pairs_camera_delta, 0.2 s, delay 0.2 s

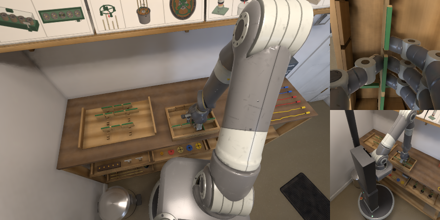R 177 75 912, -3 44 90, -22 -88 43, 0, tips 0 -13 175, 30 10 178, 0 9 178, -30 9 177. Base. Head 5 58. Camera 885, 0 -53 -85

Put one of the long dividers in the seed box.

position x=-1 y=+5 z=+7 thumb thumb_x=+0 thumb_y=+24 thumb_z=-12 index index_x=+0 index_y=-14 index_z=-6 middle middle_x=+0 middle_y=-13 middle_z=-5 ring ring_x=+0 ring_y=-12 ring_z=-5 | base forward=+0 left=+0 turn_left=+0.0 | head pan=+0.1 tilt=+0.0
